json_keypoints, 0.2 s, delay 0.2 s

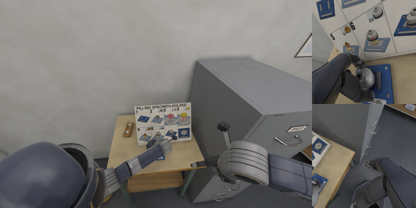R 377 -30 320, 0 56 -83, 55 -70 -47, 96, tips 15 -12 123, 21 106 124, 4 106 125, -13 107 122, -28 104 102. L 483 255 34, -1 -1 -100, -44 -90 1, 66, tips 15 -6 125, 24 -87 126, 7 -87 126, -10 -40 65, -22 -40 58. Base. Camera 109 42 790, 69 38 -62, 48 -88 0
{"right": {"points": [377.7, -96.9, 419.7, 345.6, 10.1, 347.0, 408.9, -70.7, 292.8], "thumb": [15.0, -12.0, 123.1], "index": [21.1, 105.7, 124.2], "middle": [4.0, 106.2, 125.3], "ring": [-12.5, 106.7, 121.6], "little": [-28.1, 104.4, 102.2]}, "left": {"points": [484.0, 256.8, 153.7, 464.4, 216.8, 34.3, 501.8, 293.8, 33.1], "thumb": [14.8, -6.4, 124.7], "index": [23.6, -87.1, 125.9], "middle": [6.5, -86.9, 125.5], "ring": [-10.0, -40.2, 64.8], "little": [-21.9, -39.9, 58.1]}, "base": [0.0, 0.0, 0.000]}

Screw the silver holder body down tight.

{"right": {"points": [377.7, -97.0, 419.7, 345.5, 10.0, 347.0, 408.8, -70.7, 292.8]}, "left": {"points": [484.1, 256.3, 155.5, 498.5, 215.9, 35.5, 467.3, 295.6, 35.4], "thumb": [14.7, -6.5, 124.7], "index": [23.7, -87.5, 125.9], "middle": [6.5, -87.1, 125.6], "ring": [-10.0, -40.2, 65.6], "little": [-21.4, -38.9, 59.6]}}
